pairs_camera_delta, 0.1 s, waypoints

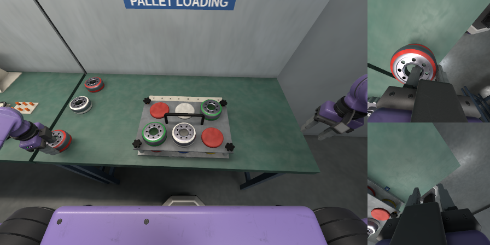R 470 34 517, 0 54 84, 83 48 -30, 48. L -557 107 615, 0 55 84, 35 78 -51, 39. Base. Head 0 57. Camera 647, 0 -54 -84

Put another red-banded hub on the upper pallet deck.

R: position x=+0 y=+0 z=+1 | L: position x=+1 y=-7 z=-9 rotation rx=+0.7 ry=+0.0 rz=+0.1 grip=-12 | base forward=+0 left=+0 turn_left=+0.0 | head pan=+0.1 tilt=-0.5
